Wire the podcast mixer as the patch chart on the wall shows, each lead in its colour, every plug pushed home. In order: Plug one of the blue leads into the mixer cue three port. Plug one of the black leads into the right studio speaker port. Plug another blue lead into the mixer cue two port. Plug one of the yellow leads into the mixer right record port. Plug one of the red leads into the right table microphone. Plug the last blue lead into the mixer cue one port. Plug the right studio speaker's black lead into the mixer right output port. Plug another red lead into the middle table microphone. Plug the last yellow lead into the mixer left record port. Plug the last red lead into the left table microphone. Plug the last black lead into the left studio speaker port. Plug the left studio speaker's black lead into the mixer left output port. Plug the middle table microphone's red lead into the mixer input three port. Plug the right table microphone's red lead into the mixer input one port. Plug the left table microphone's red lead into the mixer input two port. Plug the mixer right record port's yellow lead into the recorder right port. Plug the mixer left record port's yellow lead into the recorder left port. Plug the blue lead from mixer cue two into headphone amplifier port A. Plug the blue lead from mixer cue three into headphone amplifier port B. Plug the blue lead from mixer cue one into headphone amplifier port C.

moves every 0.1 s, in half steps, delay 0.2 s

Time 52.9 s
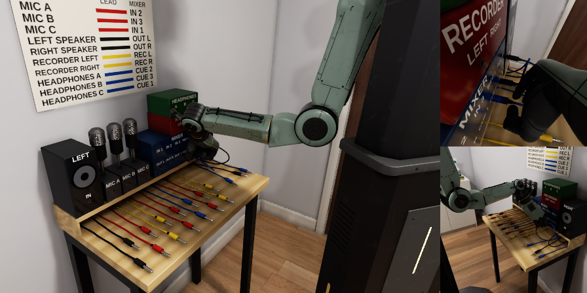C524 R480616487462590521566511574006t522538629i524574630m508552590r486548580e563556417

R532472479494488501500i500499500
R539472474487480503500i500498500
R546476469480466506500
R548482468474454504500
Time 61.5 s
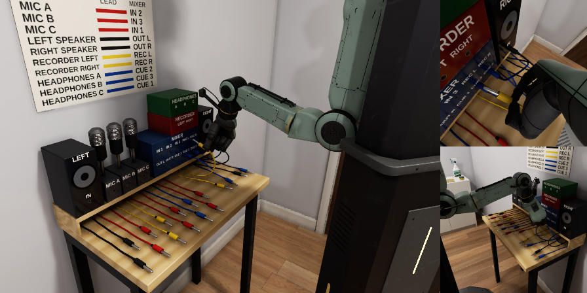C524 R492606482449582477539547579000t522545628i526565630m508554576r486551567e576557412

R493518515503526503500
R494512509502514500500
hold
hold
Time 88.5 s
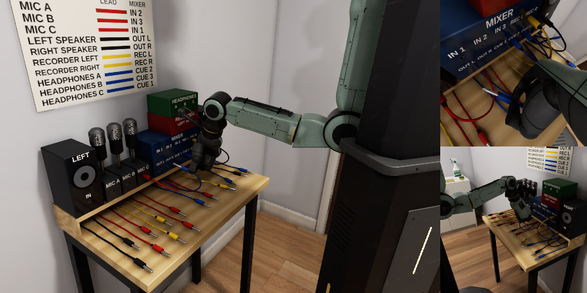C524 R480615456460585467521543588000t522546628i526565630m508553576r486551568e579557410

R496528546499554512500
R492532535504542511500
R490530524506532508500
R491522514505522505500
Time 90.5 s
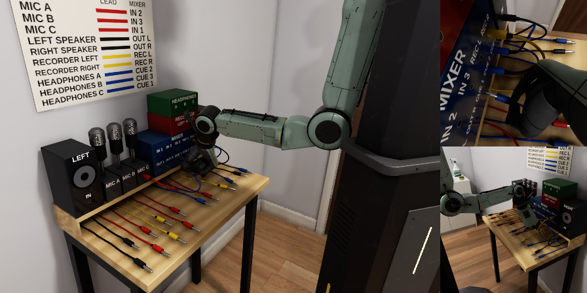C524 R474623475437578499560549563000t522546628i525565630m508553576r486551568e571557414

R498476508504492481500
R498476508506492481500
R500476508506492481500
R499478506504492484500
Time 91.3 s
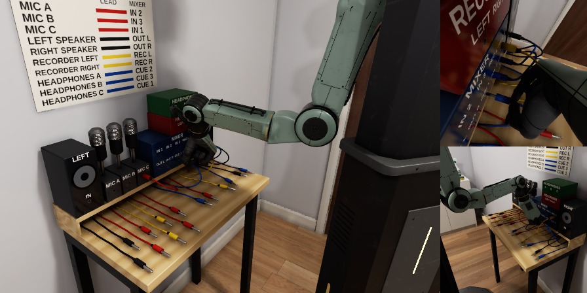C524 R476617476457590498563531571000t522546628i525566631m508553576r486551568e563556417

hold
R497498503507500495500
R494498507514502493500
R488498508523502491500
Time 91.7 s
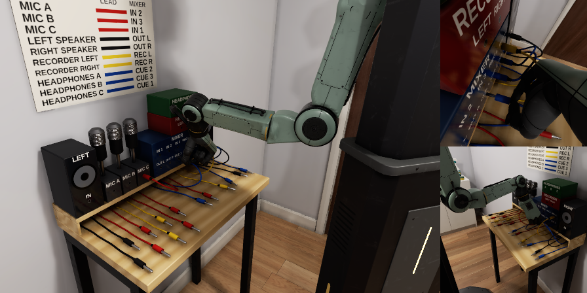C524 R476617476457590499563530572000t522546628i525566631m508553576r486551568e563556417

R483496511527500490500
R479496512524500493500
R476496513516500500500
R473492518510500502500
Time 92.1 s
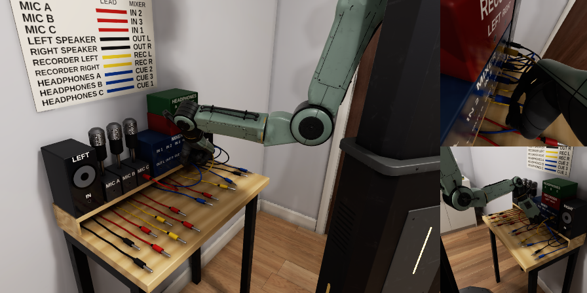C524 R475617478464592514565514574000t521546628i525566631m508553576r486551568e560555417

R471494520507500504500
R469494520
R471494518503498505500
R474494517
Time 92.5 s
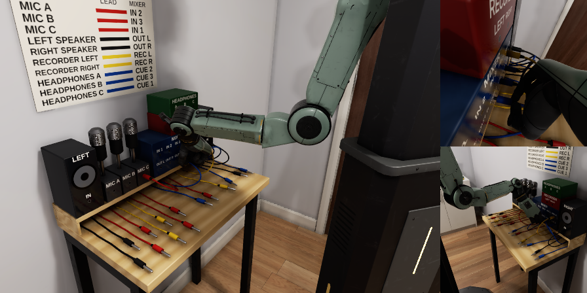C524 R473617480464591521567510574000t518546627i525566631m508553576r486551568e557555417

hold
R478494514
hold
hold
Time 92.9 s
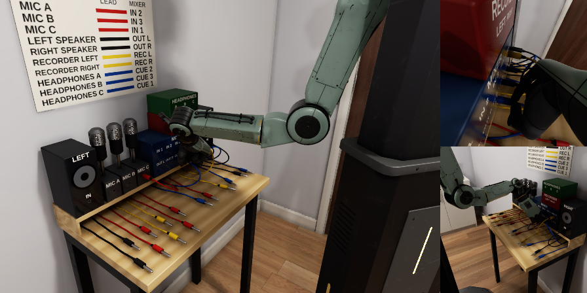C524 R472617480462590522567510573000t518546627i525566631m508553576r486551568e556555417

Ri502490495m500501499r500501499
R481496512500494500500t505507497i502492495m500500501r500500501
R486496509t504501500i500499498m500499506r500498505
R490496506t504495501i500505499m500497510r500497508
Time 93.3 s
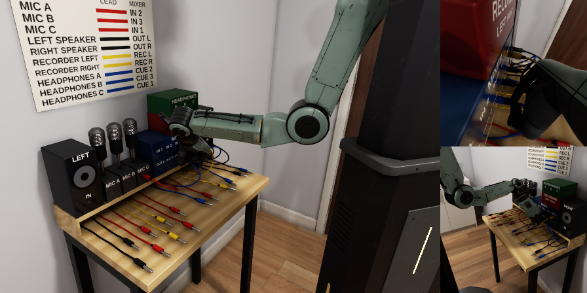C524 R472617480462590522567510573000t518546627i525566631m508554576r486551567e556555417

R495496503t503494502i499507500m500499511r500499506
R500496498t504493502i499507501r500499507
R505494497t504494502i499507501m500502504r500500505
R509492496t501498500m500501502
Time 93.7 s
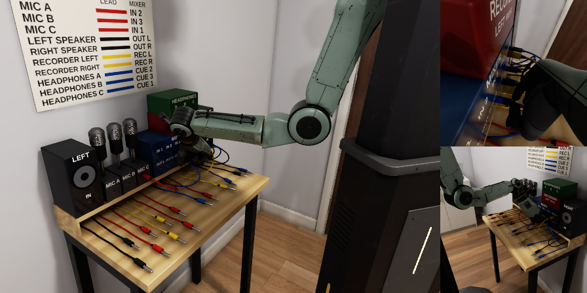C524 R472617480462590522567510574000t521542628i524570630m508551587r486549575e558555417

R516490493
R523484489i500503501
R526476485498496500500i500501501
R535474483493488503500i500499500
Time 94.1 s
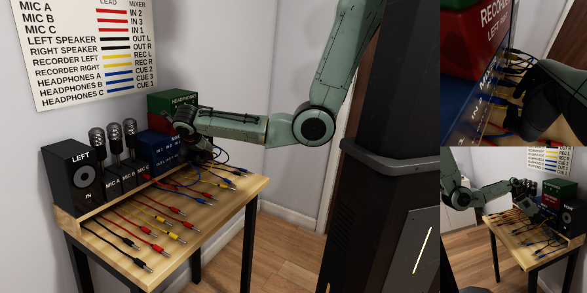C524 R475614478462590521566510575006t523539629i524575630m508553589r486549579e560555416

R545476482487480503500i500497499
R553480481481468504500
R557484482476458505500i500498500
R554488488477454501500
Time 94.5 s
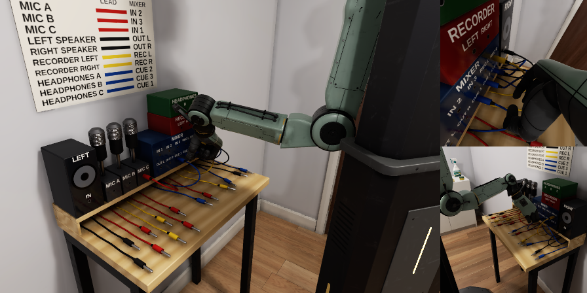C524 R483609474459591510556517581006t523539629i524575631m508553589r486549579e571557413

R545492494482452498500
R537498498487450495500
R534502504492450492500
R531504507494448490500
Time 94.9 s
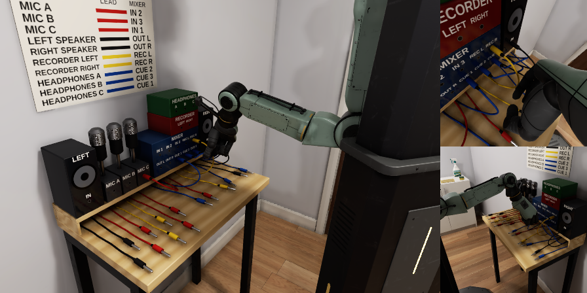C524 R494607470460590480525531592005t523539629i524573631m508553589r486549579e585557407

R529504509498446489500
R529504509500446490500
R529506509503444488500
R528506511505442489500
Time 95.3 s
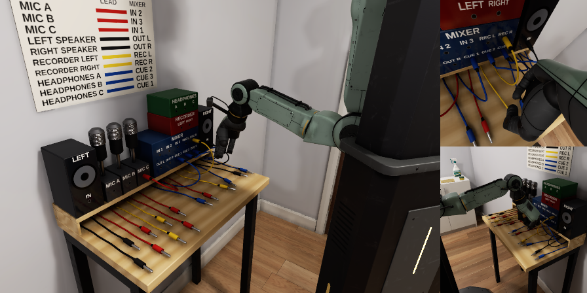C524 R502607471478591464489534593005t523539629i524573631m508553589r486549579e584557405

R528508511505440489500
R529508509505438489500
R531508509506438491500
R528510513508436494500
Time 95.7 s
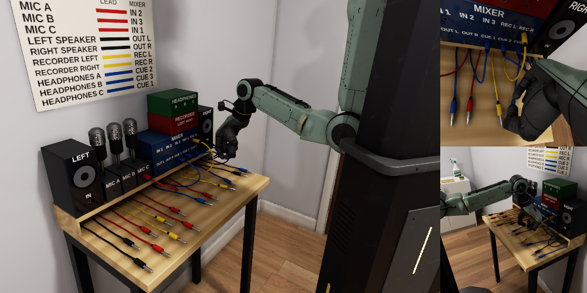C524 R509609473503593463451534581005t523539629i524573631m508553589r486549579e581557406

R524512514509434496500
R516512518510436500500
R511512523511436505500
R507514524508436508500
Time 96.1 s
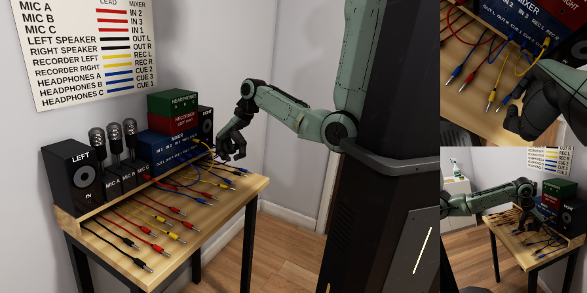C524 R516612476522594476420532550005t523539629i524573631m508553589r486549579e579557409

R504516526506438510500
R504518526506438512500
R502516525503436513500
R504516528501434513500
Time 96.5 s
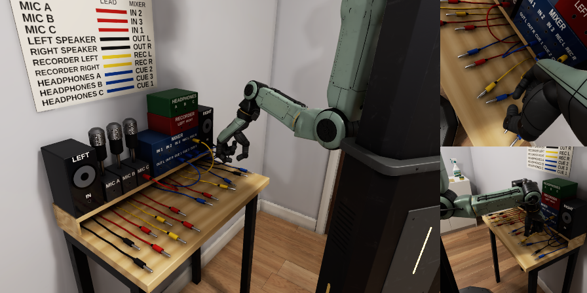C524 R517615482524597493403524508005t523539629i524573631m508553589r486549579e576557413

R503518530501432515500
R503520530498432516500
R499524531495434513500
R491528531493436511500
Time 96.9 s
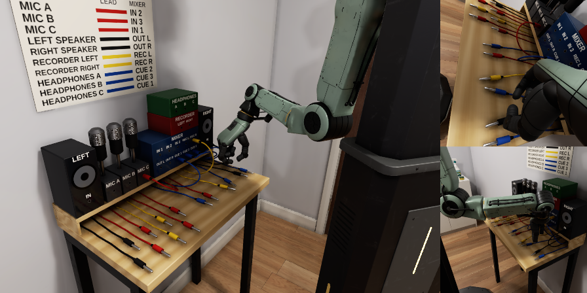C524 R518619489513599504410514458005t523539629i524573631m508553589r486549579e571556424

R487528530492442508500
R486526527492452506500
R485520521495464505500
R488516516497474503500
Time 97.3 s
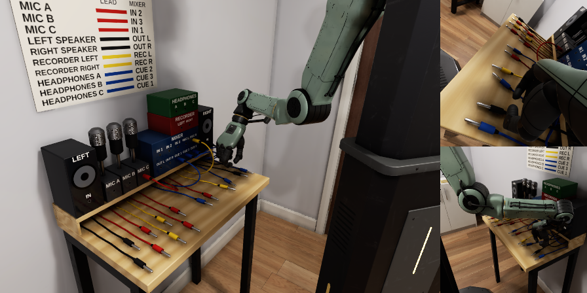C524 R515626495503600502438504422005t523539629i524573631m508553589r486549579e564551442

R492510508498484502500
hold
hold
hold
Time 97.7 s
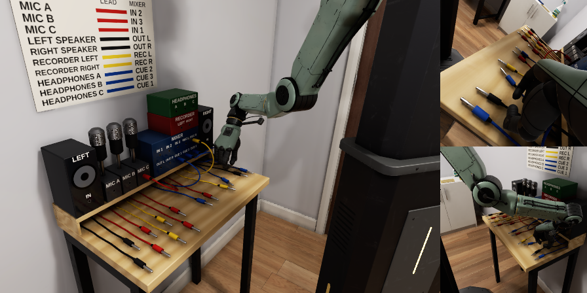C524 R513629498500600500453500412005t523539629i524573631m508553589r486549579e558545454

hold
R508508500504504499500
R513516497507506497500
R515524495507506495500
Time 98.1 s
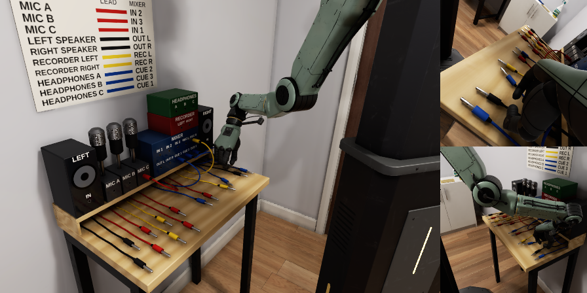C524 R513629498500600500452501412005t523539629i524573631m508553589r486549579e557545454

R513528499507506495500
R508526500505504497500
R502518500
R498508500
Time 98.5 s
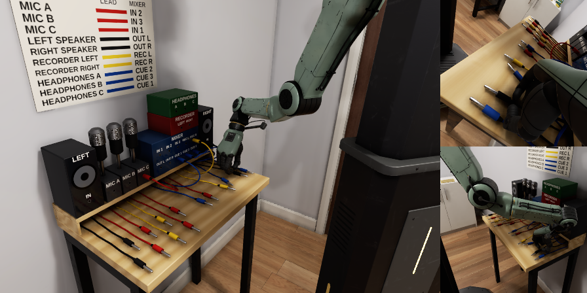C524 R516634498504600505448506415005t523539629i524573631m508553589r486549579e559547450

hold
hold
Ri500501500
hold
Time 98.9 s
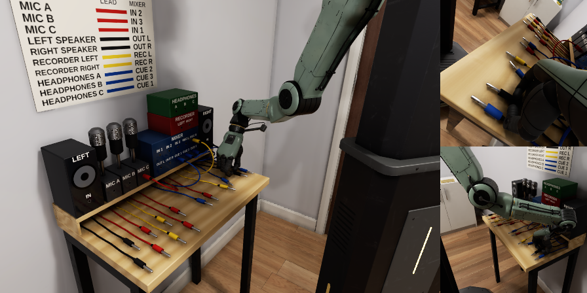C524 R516636498504600506448507415005t523539629i524573630m508553589r486549579e559547450

Ri500499500
Rt499504500i500496500
hold
Rt500504500i501495500
Rt500503500i500495500
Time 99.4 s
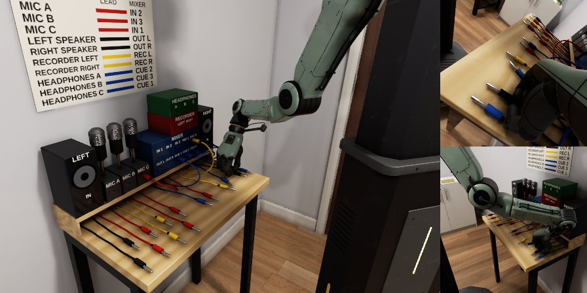C524 R516636498504600506448507415004t522539629i524572630m508553589r486549579e559547450

Rt500503500
Rt500503500i500495500
Rt500501499i500499499
Rt501505497i501494497m500500497r500500498
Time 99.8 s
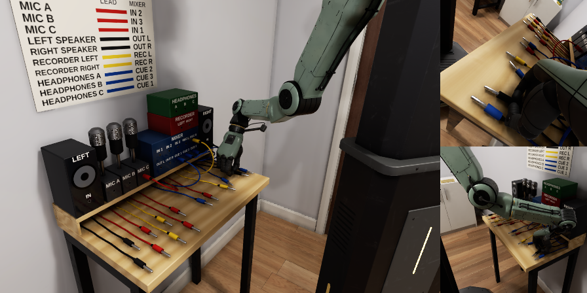C524 R516636498504600506448507415000t522544629i525567631m508553589r486549579e559547450

Rt502509495i502491495m500500496r500500496
Rt502510495i502490495
Rm500500496r500500497
Rm500500496r500500497
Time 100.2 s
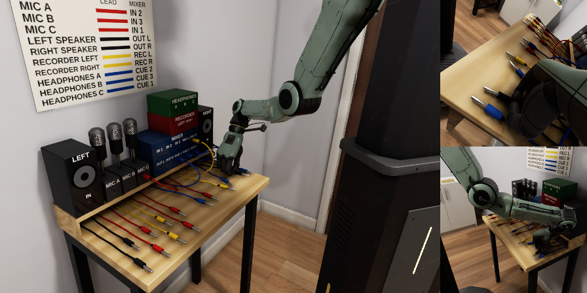C524 R516636498504600506448507415000t522545628i525565630m508553587r486549578e559547450

Rt501508497i501493497m500500496r500500497
Rt501505498i501496498m500500496r500501497
Rt500503499i500497499
R502496498t501504498i501496498m500500499
